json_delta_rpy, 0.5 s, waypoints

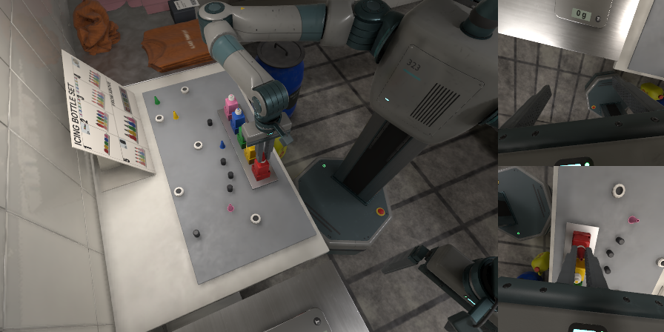R 476 -231 141, 0 0 -100, 93 -36 0, 17. L 551 262 297, 0 0 -100, 0 -100 0, 128. Base. Camera 826 55 876, -35 -35 -87, -73 69 2

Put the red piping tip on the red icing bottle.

{"right": {"position": {"x": 0.0, "y": -0.4, "z": -0.9}, "grip": 0.36}, "left": {"position": {"x": -0.2, "y": 0.2, "z": 0.0}, "rotation": {"roll": 0.0, "pitch": -0.1, "yaw": 0.0}}, "base": {"forward": 0.1, "left": -0.1, "turn_left": 0.0}}
